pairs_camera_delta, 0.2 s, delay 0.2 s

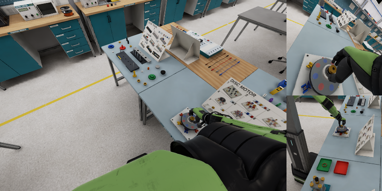R 353 160 776, 1 56 83, -12 -82 56, 40, tips 15 19 124, 24 75 125, 6 74 125, -10 40 66. Base. Head -22 56. Camera 840, 0 -56 -83

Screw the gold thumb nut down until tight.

position x=+1 y=+2 z=-1 rotation rx=+2.6 ry=-8.8 rz=-13.2 grip=+1 thumb thumb_x=+0 thumb_y=+0 thumb_z=+0 index index_x=+1 index_y=+0 index_z=+0 middle middle_x=+0 middle_y=-1 middle_z=-1 ring ring_x=+0 ring_y=+0 ring_z=+0 | base forward=+0 left=+0 turn_left=+0.0 | head pan=-0.2 tilt=+0.0
